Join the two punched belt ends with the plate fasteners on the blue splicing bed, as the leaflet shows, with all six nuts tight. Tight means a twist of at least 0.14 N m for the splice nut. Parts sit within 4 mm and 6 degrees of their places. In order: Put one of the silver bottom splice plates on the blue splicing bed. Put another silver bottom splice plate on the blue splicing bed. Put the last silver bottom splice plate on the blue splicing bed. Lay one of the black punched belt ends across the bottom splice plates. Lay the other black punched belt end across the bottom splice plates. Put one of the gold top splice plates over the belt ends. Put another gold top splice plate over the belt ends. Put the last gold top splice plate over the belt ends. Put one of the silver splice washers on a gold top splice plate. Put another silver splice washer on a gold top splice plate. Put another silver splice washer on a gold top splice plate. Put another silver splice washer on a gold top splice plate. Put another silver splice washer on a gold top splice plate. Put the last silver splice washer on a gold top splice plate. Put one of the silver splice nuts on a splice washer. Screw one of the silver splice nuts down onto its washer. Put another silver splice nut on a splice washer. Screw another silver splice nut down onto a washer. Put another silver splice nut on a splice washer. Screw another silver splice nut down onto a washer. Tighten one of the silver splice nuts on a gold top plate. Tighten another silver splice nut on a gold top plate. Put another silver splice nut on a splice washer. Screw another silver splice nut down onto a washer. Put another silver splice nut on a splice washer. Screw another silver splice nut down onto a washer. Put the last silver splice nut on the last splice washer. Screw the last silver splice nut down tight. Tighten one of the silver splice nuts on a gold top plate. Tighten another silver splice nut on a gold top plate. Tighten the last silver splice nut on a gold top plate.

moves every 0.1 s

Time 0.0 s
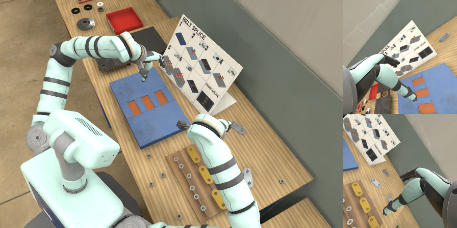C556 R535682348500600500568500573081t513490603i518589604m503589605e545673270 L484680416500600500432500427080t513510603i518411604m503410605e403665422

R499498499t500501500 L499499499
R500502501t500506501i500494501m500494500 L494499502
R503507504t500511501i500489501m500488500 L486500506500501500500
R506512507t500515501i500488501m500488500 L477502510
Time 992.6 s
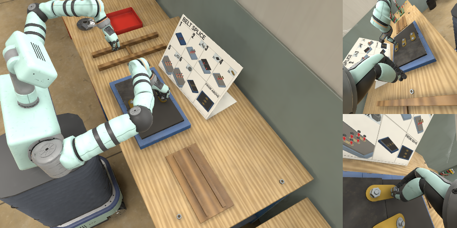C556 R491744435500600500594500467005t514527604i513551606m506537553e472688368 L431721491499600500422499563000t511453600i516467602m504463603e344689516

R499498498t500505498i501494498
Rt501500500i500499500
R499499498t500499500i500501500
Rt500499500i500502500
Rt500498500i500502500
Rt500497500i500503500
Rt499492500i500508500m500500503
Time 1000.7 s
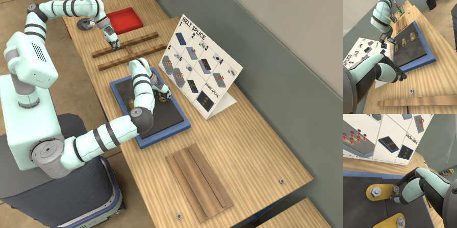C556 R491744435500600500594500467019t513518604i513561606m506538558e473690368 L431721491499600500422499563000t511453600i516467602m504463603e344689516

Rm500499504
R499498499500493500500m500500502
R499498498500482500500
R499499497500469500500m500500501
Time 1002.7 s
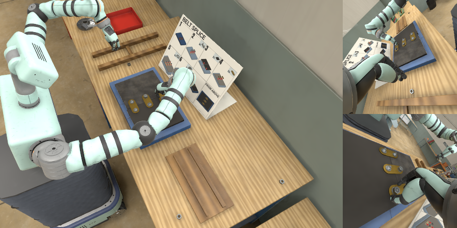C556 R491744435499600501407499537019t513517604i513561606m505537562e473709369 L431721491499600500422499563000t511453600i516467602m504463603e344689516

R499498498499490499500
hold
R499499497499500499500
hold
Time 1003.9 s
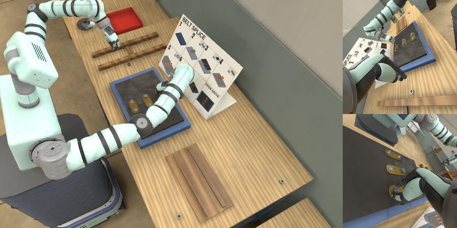C556 R491744435500600500404500528007t513525605i513552606m505537563e471707373 L431721491499600500422499563000t511453600i516467602m504463603e344689516

Rt500501500i501497499
Rt500504499i501492498m500500499
Rt501508497i502487496m500500497
Rt501510497i502485495
Rm500500497
R499498497500506500500m500500497
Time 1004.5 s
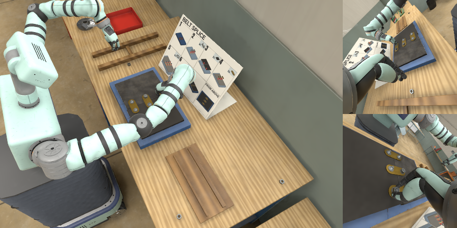C556 R491744435500600500404500528005t513526604i513551606m505537560e471707373 L431721491499600500422499563000t511453600i516467602m504463603e344689516

R499498497500518500500
R499498498500531500500t501510497m500500497
R500498498501543500500
R500498497501550500500
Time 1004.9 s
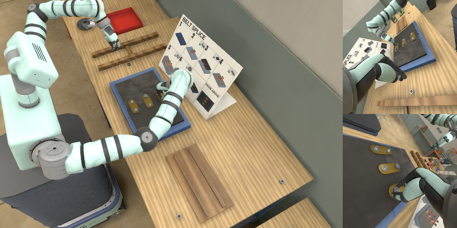C556 R491744435501600499425501566005t512526604i513550606m506537556e477712358 L431721491499600500422499563000t511453600i516467602m504463603e344689516

R500498497501552500500m500500498
R500498498501552500500
R500498498501552500500
R500498497501551500500m500500498
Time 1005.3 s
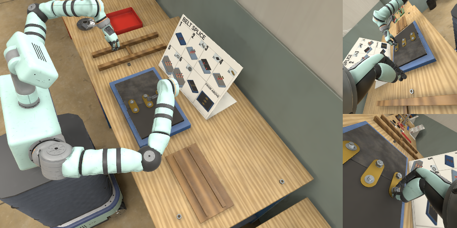C556 R491744435500600498495502600005t512527604i513551606m506537555e480712342 L431721491499600500422499563000t511453600i516467602m504463603e344689516

R499498497501551500500
R499498497501552499500
R499498497501552499500e499486517
R499498498501552500500
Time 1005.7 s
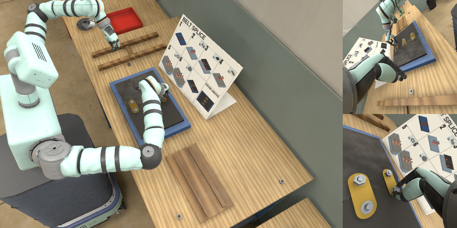C556 R491744435500600499567501575005t513527604i513552606m506537553e480704343 L431721491499600500422499563000t511453600i516467602m504463603e344689516

R499498497500552499500
R499498497500552499500
R498498498500552499500
R498497497499547499500
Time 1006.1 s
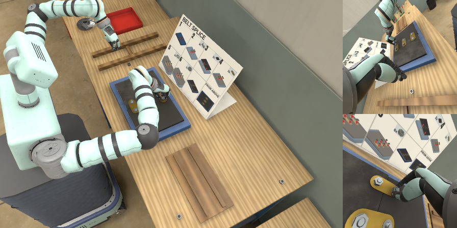C556 R491744435499600500600501505005t514527604i513552606m506537553e477695358 L431721491499600500422499563000t511453600i516467602m504463603e344689516

R499497497499537499500
R499497498500524499500
R498497498500511499500
hold
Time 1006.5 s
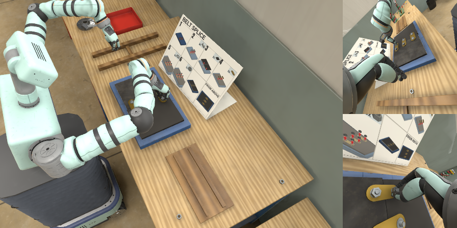C556 R491744435501600500595499467005t514526604i513551606m506537553e473689368 L431721491499600500422499563000t511453600i516467602m504463603e344689516

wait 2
R498498498t500505499i501493498
Rt500499500i500499500
Ri500501500
Rt500498500i500501500
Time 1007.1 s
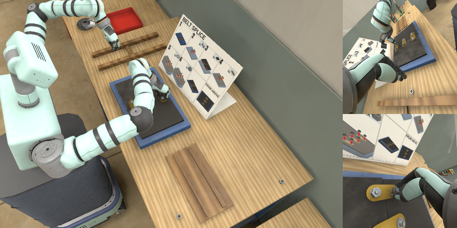C556 R491744435501600500594499467007t514525604i513553606m506537553e473689368 L431721491499600500422499563000t511453600i516467602m504463603e344689516

R499499498t500498500i500502500
Rt500497500i500502499
Rt500492500i500510499m500500503
Rt499494500i500508499
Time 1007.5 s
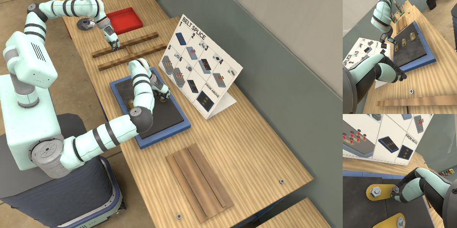C556 R491744435501600500594499467010t514523604i513554606m506537553e473689368 L431721491499600500422499563000t511453600i516467602m504463603e344689516

Rm500500505
Ri500501500m500500505
R499498499500494500500m500500505
R499498499500482500500m500500504
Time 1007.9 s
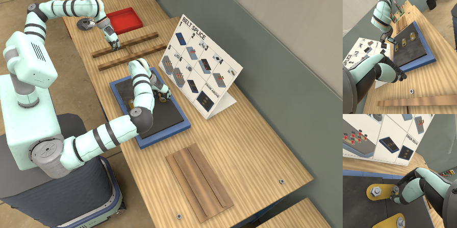C556 R491744435501600500596499471019t513518604i513562605m506537560e473689367 L431721491499600500422499563000t511453600i516467602m504463603e344689516

R500499498500469501500
R500499498500457501500
R500499498500451500500
R500499498501449500500
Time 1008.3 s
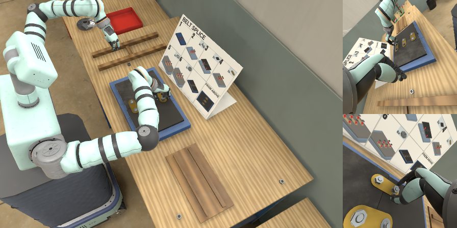C556 R491744435500600499595500530019t513517604i513561605m506537562e479699353 L431721491499600500422499563000t511453600i516467602m504463603e344689516

R499498498501448500500
R499498498501448500500
R500499499501448501500
R501499499501449501500
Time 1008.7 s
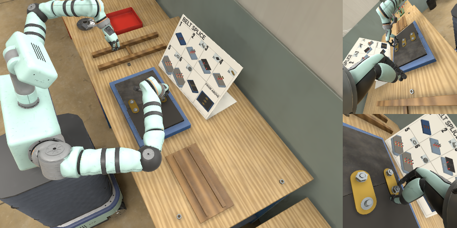C556 R491744434501600499554501584019t513517604i513561605m506537562e480708340 L431721491499600500422499563000t511453600i516467602m504463603e344689516

R500498499501449501500
R499498499500448501500
R499499500500449501500
R499498500501449501500
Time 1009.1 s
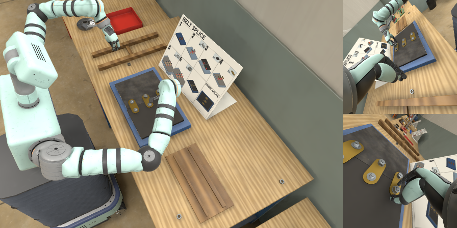C556 R491745434500600499470501595019t513517604i513561605m506537562e479713345 L431721490499600500422499563000t511453600i516467602m504463603e344689516

R499498499501448500500
R499499499500448500500
R498498499500454500500
R498498499500463499500
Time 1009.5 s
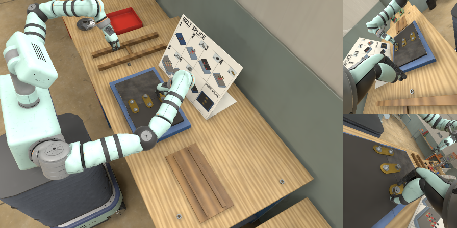C556 R491744435499600501416499555019t513517604i513561605m506537562e475710365 L431721491499600500422499563000t511453600i516467602m504463603e344689516

R498498498499476499500
R498498498499490499500
R499499498499498499500
hold
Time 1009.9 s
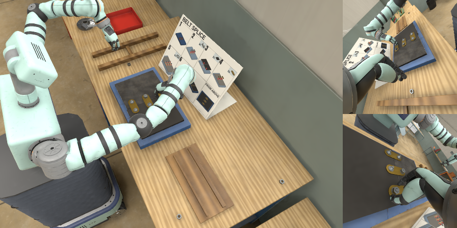C556 R491744435500600501404500528019t513517604i513561605m506537562e471707373 L431721491499600500422499563000t511453600i516467602m504463603e344689516

hold
Rt500505500i500495500
hold
Ri500495500
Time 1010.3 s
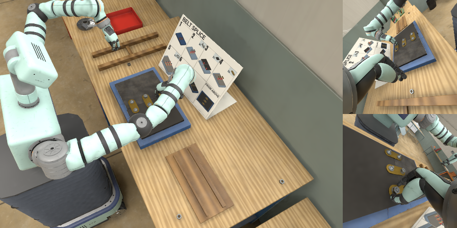C556 R491744435500600500404500528015t513521604i513558605m506537562e471707373 L431721491499600500422499563000t511453600i516467602m504463603e344689516

Rt500504500i500495500
Ri500495500
R499498498t499504500i500495500
Rt499504500i500494500
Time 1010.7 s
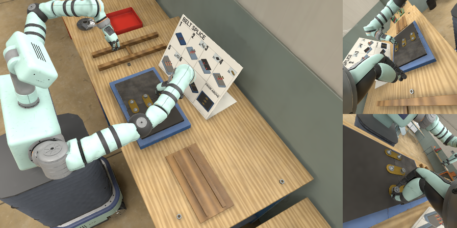C556 R491744435500600500404500528008t513524604i513553606m506537562e471706374 L431721491499600500422499563000t511453600i516467602m504463603e344689516

Rt500504500i500499500
Rt500501500i500497499
Rt500504499i501493498
Rt501507498i502489497m500500498
Rt501510497i502486496m500500497
R498499497500506500500i502487496
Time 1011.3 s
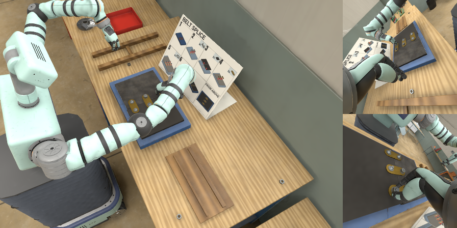C556 R491744435500600500404500528005t513527604i513552606m506537560e471706374 L431721491499600500422499563000t511453600i516467602m504463603e344689516

R499498497500518500500m500500497e509514480
R500498497500531500500t501511497i502489496e513521467
R500499497500543500500m500500497e514521456
R500499498501550500500
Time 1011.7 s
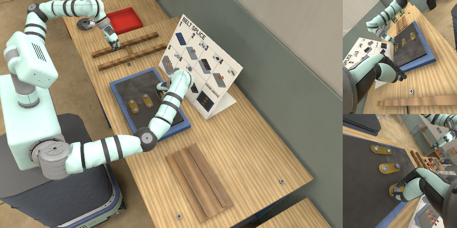C556 R491744435500600499425501566005t511527604i513551606m506537557e476714359 L431721491499600500422499563000t511453600i516467602m504463603e344689516

R500498498501552500500
R500499497501552500500t503510497m500500498
R500499498501551500500
R500499498501551500500
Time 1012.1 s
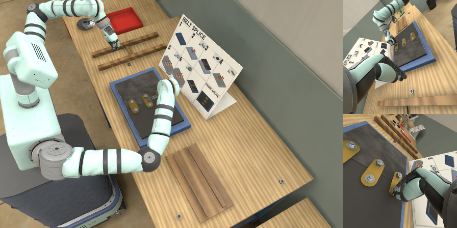C556 R491744435500600498494502600005t512527604i513552606m506537555e479715342 L431721491499600500422499563000t511453600i516467602m504463603e344689516

R499499498501552499500t503509497m500500498e502489492
R499498498501552499500
R499498498501552500500
R499498498501552500500
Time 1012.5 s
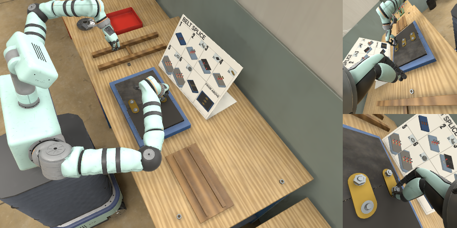C556 R491745435500600499559501581004t513528604i513552606m506537553e480708343 L431721491499600500422499563000t511453600i516467602m504463603e344689516

R499498498500552499500
R499498498500552499500
R499498498500552499500e489471543
R499498498499546499500e486470541
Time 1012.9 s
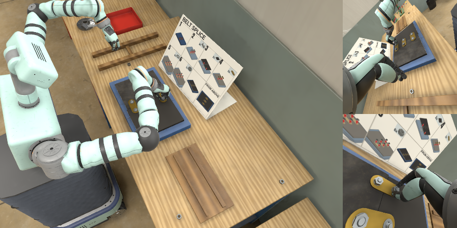C556 R491745435499600501600501505005t514528604i513552606m506537553e477698358 L431721491499600500422499563000t511453600i516467602m504463603e344689516

R500497498499537499500
R500497498499525499500
hold
R499497498500502500500
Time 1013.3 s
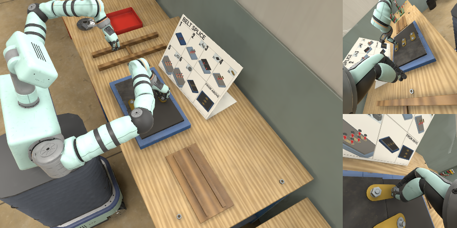C556 R491744435500600500595500467005t514527604i513551605m506537553e473690368 L431721491499600500422499563000t511453600i516467602m504463603e344689516

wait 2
Rt500505499i501494499
R499498498t499500500i500500501
Rt500499500i500501500
Rt500498500i500501499
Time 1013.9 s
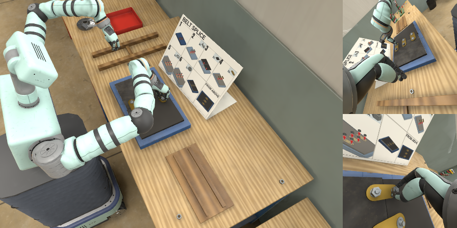C556 R491744435500600500595500467007t514525604i513553606m506537553e473690368 L431721491499600500422499563000t511453600i516467602m504463603e344689516

Rt500498500i500502499
Rt500497500i500503500
Rt500493500i500508500m500499503
Rt499494500i499507500m500500505
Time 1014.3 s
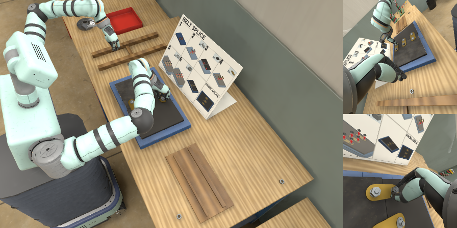C556 R491744435500600500595500467012t514522604i513556606m506537554e473690368 L431721491499600500422499563000t511453600i516467602m504463603e344689516

hold
Rm499500505
Rm499500505
hold
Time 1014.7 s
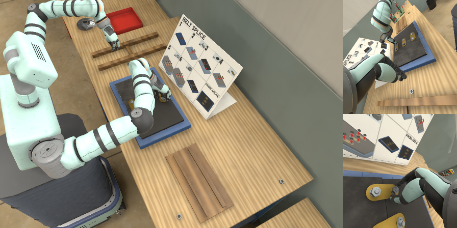C556 R491744435500600500595500467019t513518604i513561606m505536560e473690368 L431721491499600500422499563000t511453600i516467602m504463603e344689516

R499499499500494500500m500500502
R499499499500482500500
R499498499501469500500
R499499498501457500500
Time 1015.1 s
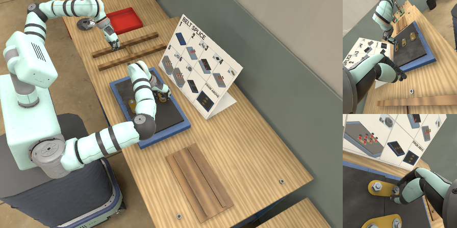C556 R491744435500600500600500493019t513518604i513562606m505536562e476694362 L431721491499600500422499563000t511453600i516467602m504463603e344689516

R500499498500451500500
R500499498500449500500
R500499498500448500500
R500499498501448500500
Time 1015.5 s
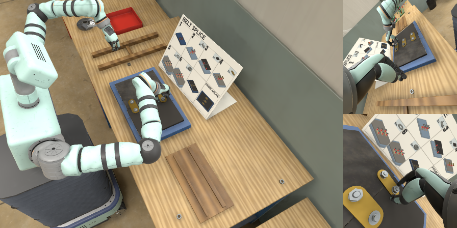C556 R491745435500600498576501565019t513518604i513562606m505536562e480706345 L431721491499600500422499563000t511453600i516467602m504463603e344689516

R500499498501449501500
R500498498501449501500
R499498499501448501500
R499499500501448501500
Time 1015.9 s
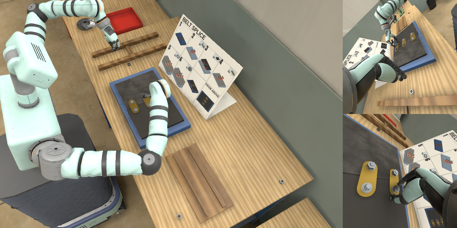C556 R491745434501600499518501598019t513518604i512562606m505536562e480712340 L431721491499600500422499563000t511453600i516467602m504463603e344689516

R500499500500449501500
R499498500500449501500
R498498500500448500500
R499498499500448500500
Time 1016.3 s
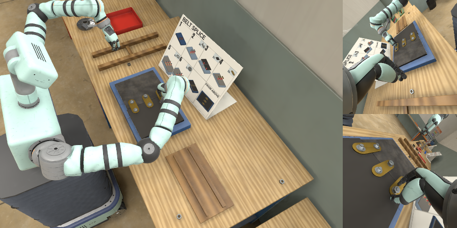C556 R491745435500600500435500576019t513518604i512562606m505536562e478713354 L431721491499600500422499563000t511453600i516467602m504463603e344689516

R499498499500454500500
R498498499500464499500
R498498498499476499500
R499498497499489499500
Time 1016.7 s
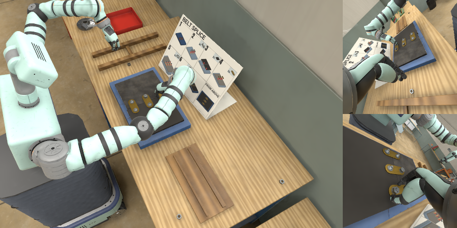C556 R491744435499600501405499530019t513518604i512562606m505536562e471707372 L431721491499600500422499563000t511453600i516467602m504463603e344689516

hold
hold
hold
Rt500505500i500494500
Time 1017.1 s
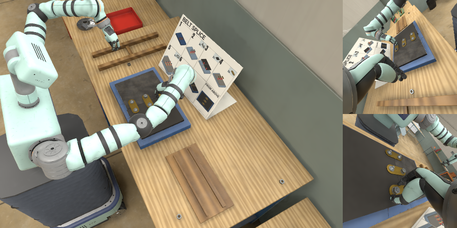C556 R491744435500600500404500527019t513518604i512562606m505536562e471707373 L431721490499600500422499563000t511453600i516467602m504463603e344689516

hold
Ri500493500
Rt500504500i501493500
Rt500504500i501493500
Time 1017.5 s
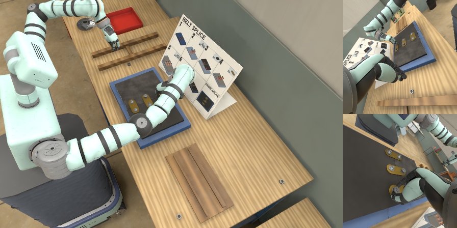C556 R491744435500600500404500528010t513523604i513555606m505536562e471707374 L431721491499600500422499563000t511453600i516467602m504463603e344689516

Ri501493500
R498499498t500504500i500499499
Rt500504500
Rt500503499i501493498
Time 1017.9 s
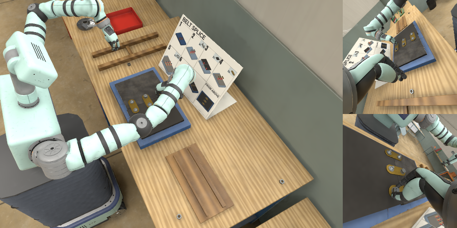C556 R491745435500600500404500528006t513526605i513553606m505536562e471707373 L431721491499600500422499563000t511453600i516467602m504463603e344689516

Rt500507498i501487497m500500498
Rt501511496i503482495m500500497
Rt501513496
R499498498500506500500m500500497
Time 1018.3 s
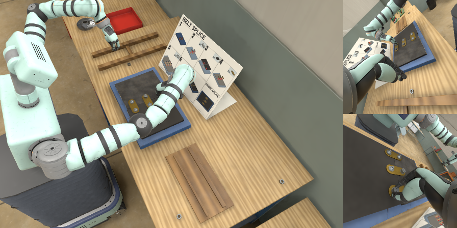C556 R491744435500600500404500529005t513526604i515550606m505536559e471707373 L431721491499600500422499563000t511453600i516467602m504463603e344689516

R500498497500515500500
R500499497500526500500m500500497
R500499497500536500500
R500499497501541500500t504513496m500500497
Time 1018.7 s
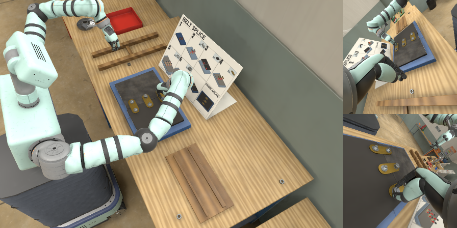C556 R491745435501600499426501567005t510526604i515550606m505536556e476712361 L431721491499600500422499563000t511453600i516467602m504463603e344689516

R500499497501543500500
R500499498501543500500t506513496m500500498
R500499498501543500500
R499499497501543500500
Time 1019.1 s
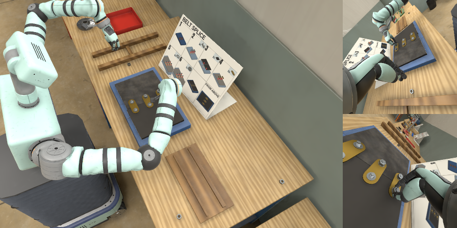C556 R491745435501600499482501598004t511527604i516550606m505536554e479714345 L431721491499600500422499563000t511453600i516467602m504463603e344689516

R499499497501543500500t506512496i500484494m500501499
R499499497501544500500
R499499497500544500500
R499499497500538500500t501512496i503481493 Lt504497499
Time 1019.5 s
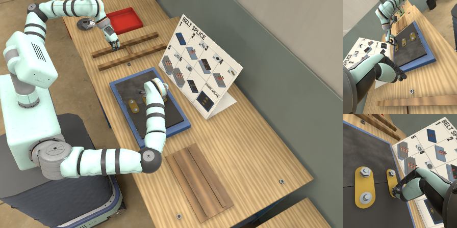C556 R491744435500600499545500589000t515532602i513549606m505537553e480708340 L431721491499600500422499563000t511452599i516468601m503463603e344689516

R500498498501531499500i503484494
R500501498501521499500t499506498
Rt500507498
R499505497499502501500
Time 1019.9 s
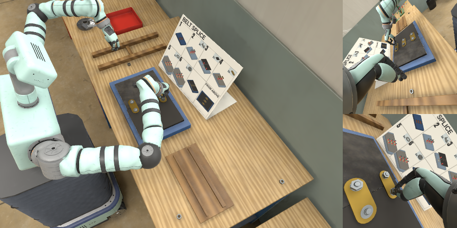C556 R491743435501600501566498575000t514535602i515547605m505537553e480704342 L431721491499600500422499563000t511452599i516468601m504463603e344689516

hold
hold
Rt500502499i501489495
Rt500495501i500498498m500499504
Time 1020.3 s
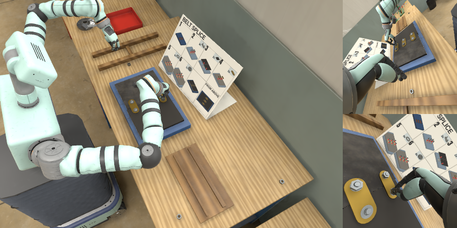C556 R491743435501600501566499575000t514535602i514547605m505537553e480704342 L431721491499600500422499563000t511452599i516468601m504463603e344689516

Rt499487503i499509500m500498507
Rt499484503i498513500m500500506
Rt499483503i498514501m500500505
Rt499480503m500501503
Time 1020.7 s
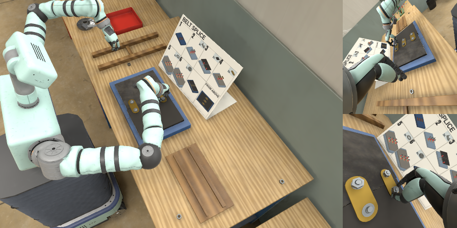C556 R491744435500600500566500575014t513521604i513559605m505536561e480705342 L431721490499600500422499563000t511452599i516468601m504463603e344689516

R499500499t500491501i500502500
Rt500499500
Rt500503500m500500501
hold
